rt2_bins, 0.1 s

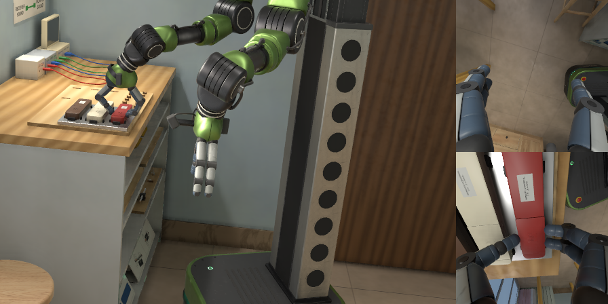R 502 -53 835, 0 0 -100, -94 35 0, 35, tips 0 -26 129, 12 26 130, -12 26 130. L 440 591 897, 10 7 -99, -16 -98 -9, 126, tips 0 75 145, 12 -74 147, -12 -74 147. Base. Camera 817 1838 1413, -31 -89 -33, -95 30 10

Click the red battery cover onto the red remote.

0 128 128 128 128 128 128 191 128 128 128 128 128 128 128 128 128 128 128 128 128 128 128 0 128 128 128 128 128 128 128 128 128 128 128 128
